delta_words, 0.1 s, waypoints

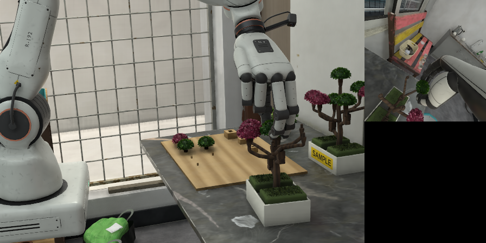R 174 310 1037, -2 100 1, 22 1 -97, 45, tips 22 29 176, 34 95 178, 9 96 178, -14 60 80, -31 59 72. Base. Camera 544, -1 27 96, 100 6 0

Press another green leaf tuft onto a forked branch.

R down 2 near 2 tipaway 1 tipleft 1 close 14t500516497i499492498m500493498r500500500l501499501 B500499500
